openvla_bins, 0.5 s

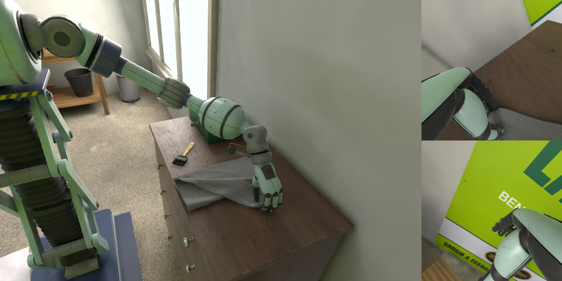R -379 -89 295, -2 82 57, 39 53 -75, 96, tips 15 -12 123, 21 106 124, 4 106 125, -13 107 122. L 158 199 757, -2 81 58, -41 -54 74, 24, tips 15 -22 124, 21 -59 125, 4 -62 125, -12 -61 122. Camera 609, 2 -82 -57

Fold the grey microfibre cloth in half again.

128 128 128 128 128 128 255 128 128 128 128 128 128 128 128 128 128 128 128 127 129 128 128 128 128 37 128 128 128 128 135 128 128 134 128 128 135 128
